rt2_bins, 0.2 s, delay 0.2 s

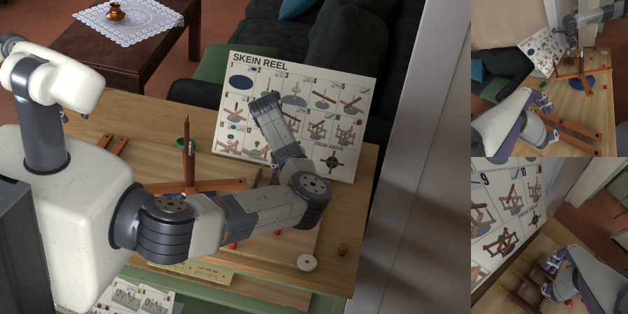R 650 -261 797, 1 23 -97, 25 -94 -22, 23, tips 15 28 124, 23 66 125, 6 65 125, -10 40 66, -21 39 60. L 457 251 931, -22 -27 -94, -78 62 0, 35, tips 15 -22 124, 24 -72 125, 6 -72 126, -10 -40 66, -21 -39 60. Base. Camera -631 -614 1928, 72 28 -64, 40 -92 6

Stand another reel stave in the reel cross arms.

0 128 126 128 125 129 125 194 128 128 128 128 128 128 128 128 128 128 128 128 128 128 128 128 128 128 128 128 128 162 128 128 128 128 128 128 128 128 128 128 128 128 128 128 128 128 128 128
